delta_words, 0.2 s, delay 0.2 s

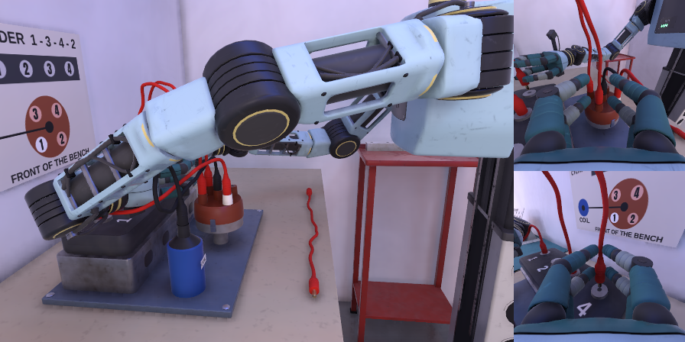R -239 182 815, -85 0 -53, -53 0 85, 3, tips 18 -8 132, 19 11 132, -19 15 131, -19 -13 131. L -144 176 625, 58 1 82, 82 0 -58, 26, tips 19 21 131, 19 -21 131, -19 -21 131, -19 21 131. Base. Camera 366, -1 28 96, 100 2 0

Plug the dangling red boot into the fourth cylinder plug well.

R right 1 down 7 near 1 close 3t500516492i500480490m500484493r500515493 L right 0 tipaway 0t500500500i500500500m500500500r500500500 B500500500
